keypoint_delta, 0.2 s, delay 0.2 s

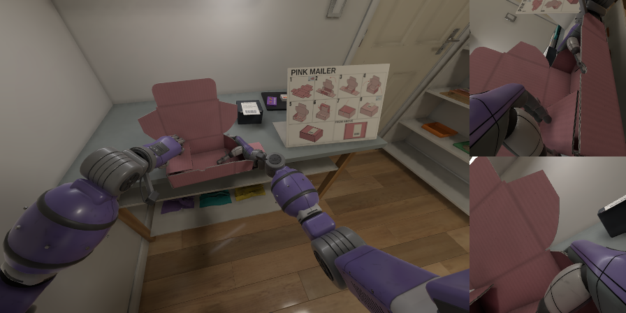R -60 426 453, -95 30 0, -8 -26 96, 96, tips 19 -9 123, 21 107 123, 4 107 125, -13 107 122. L -206 368 348, -31 82 48, -60 22 -76, 50, tips 13 -21 126, 20 -81 127, 4 -93 126, -12 -96 122. Base. Head -11 46. Camera 1230, 0 72 70, 100 0 0

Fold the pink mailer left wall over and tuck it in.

R499509498499497499498494498t494501499i501500499m500500500r500500500 L489506500543483561501499489t503482494i501518496m500520498r500517500 B500500500
